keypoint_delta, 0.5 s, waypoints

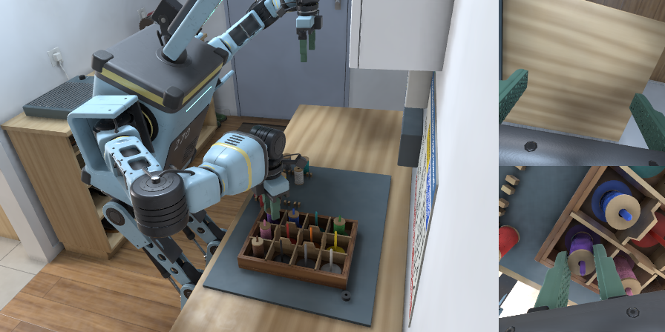R -6 684 820, 0 100 0, 47 0 -88, 25. L 152 442 1326, 0 100 0, 33 0 94, 110. Base. Camera 751, -5 55 83, 100 9 0

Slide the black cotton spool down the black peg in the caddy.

R500500500495500510505500490 L500500500 B500500500
